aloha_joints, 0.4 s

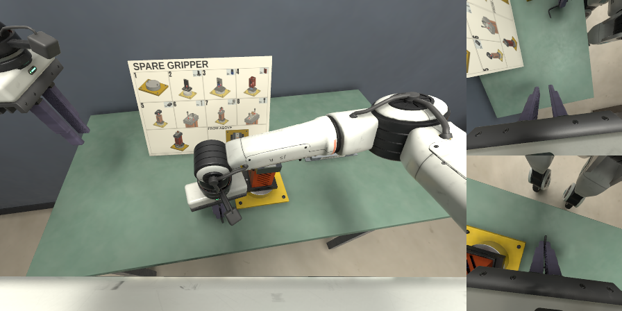R joints 76 6 -104 100 -107 78 80, 331 37 819, 0 0 -100, -30 95 0, 5. L joints 126 63 -123 104 -75 86 130, 435 348 1033, 0 0 -100, -100 -6 0, 24. Torso joints 400. Base. Head 0 54. Camera 143 0 1359, 58 0 -81, 0 -100 0
[2.203, 1.101, -2.151, 1.823, -1.307, 1.501, 2.264, 0.19, 1.328, 0.107, -1.807, 1.747, -1.859, 1.365, 1.394, 0.04, 0.400, 0.000, 0.000, 0.000, 0.001, 0.949]

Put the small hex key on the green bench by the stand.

[2.202, 1.100, -2.152, 1.820, -1.307, 1.501, 2.262, 0.19, 1.310, 0.102, -1.822, 1.726, -1.875, 1.348, 1.378, 0.00, 0.400, 0.000, 0.000, 0.000, 0.002, 0.947]
